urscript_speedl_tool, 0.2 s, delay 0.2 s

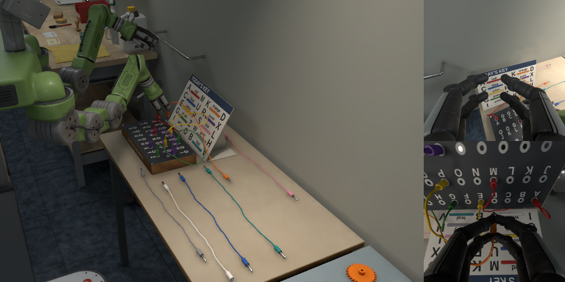R -202 892 1861, 39 90 20, -45 0 89, 0, tips 18 -3 146, 18 7 146, -18 5 146, -18 -11 146. L -249 634 1995, 85 51 7, 9 0 -100, 21, tips 18 18 147, 18 -18 147, -18 -18 147, -18 19 146. Base. Camera 1051, 0 49 87, 100 -1 0

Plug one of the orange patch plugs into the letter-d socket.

speedl(in_tool([0.000, 0.000, 0.000, 0.00, 0.00, 0.00]), a=5) # right
rq_move(255) # right
set_thumb([0.000, -0.040, 0.013]) # right
set_index([0.000, 0.056, 0.023]) # right
set_middle([0.000, 0.000, 0.000]) # right
set_ring([0.000, 0.000, 0.000]) # right
speedl(in_tool([0.000, 0.000, 0.000, 0.00, 0.00, 0.00]), a=5) # left
rq_move(214) # left
set_thumb([0.000, 0.000, 0.000]) # left
set_index([0.000, 0.000, 0.000]) # left
set_middle([0.000, 0.000, 0.000]) # left
set_ring([0.000, 0.000, 0.000]) # left
set_base([0.000, 0.000, 0.00])
